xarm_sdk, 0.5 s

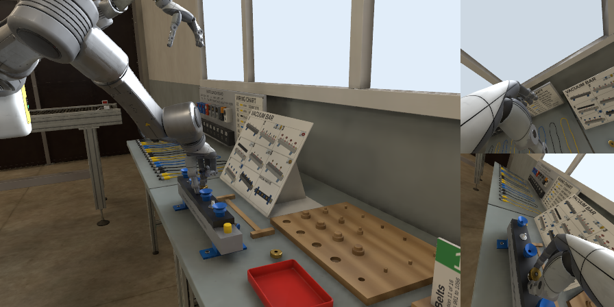R 498 -416 94, -1 0 -100, 78 62 0, 14, tips 15 28 134, 16 68 136, 7 47 80, -10 43 71. L 674 -29 506, 0 0 -100, -100 0 0, 104, tips 9 10 133, 25 -112 135, 6 -113 135, -11 -113 131. Camera 85 -1242 415, 51 82 -24, 84 -54 -5
right.set_servo_cartesian([498.4, -415.7, 93.9, -179.9, -0.4, 128.3])
right.set_gripper_position(114)
right.move_thumb(14.8, 27.7, 133.8)
right.move_index(16.4, 68.3, 135.9)
right.move_middle(7.2, 47.3, 80.0)
right.move_ring(-10.5, 43.3, 71.0)
left.set_servo_cartesian([674.2, -29.3, 505.5, 179.9, 0.1, -90.0])
left.set_gripper_position(850)
left.move_thumb(8.8, 9.9, 133.1)
left.move_index(24.9, -112.5, 134.8)
left.move_middle(6.5, -112.6, 135.3)
left.move_ring(-11.4, -113.2, 131.3)

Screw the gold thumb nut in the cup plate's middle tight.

right.set_servo_cartesian([498.2, -416.0, 93.5, -179.7, 0.0, 122.3])
right.set_gripper_position(0)
right.move_thumb(16.1, 44.6, 131.0)
right.move_index(18.4, 54.2, 131.4)
right.move_middle(7.2, 47.5, 74.0)
right.move_ring(-10.5, 43.4, 65.7)
left.set_servo_cartesian([673.8, -29.7, 505.8, 179.9, 0.1, -90.0])
